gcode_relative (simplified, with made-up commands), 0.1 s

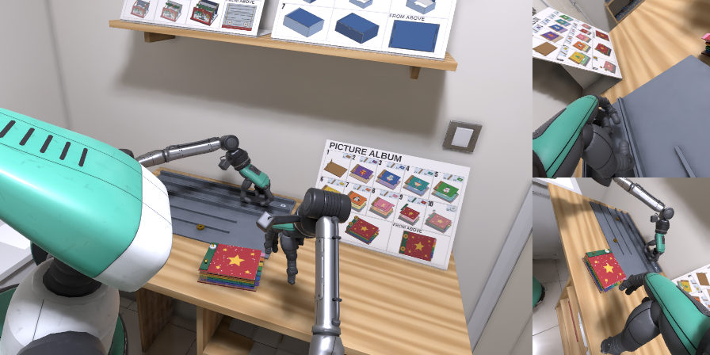R 471 105 169, -1 -2 -100, -12 99 -2, 86, tips 16 -4 124, 24 97 126, 6 97 125, -10 41 66, -21 39 60. L 533 529 47, -1 1 -100, -89 47 1, 16, tips 17 -25 106, 17 -69 108, 6 -43 74, -10 -40 66, -21 -39 60. Base. Camera 236 -467 679, 28 85 -45, 96 -27 8

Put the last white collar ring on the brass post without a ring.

T1 G91 G1 X0.0 Y0.0 Z0.0 A0.0 B0.0 C0.0 S85.5
T2 G91 G1 X18.5 Y6.7 Z1.8
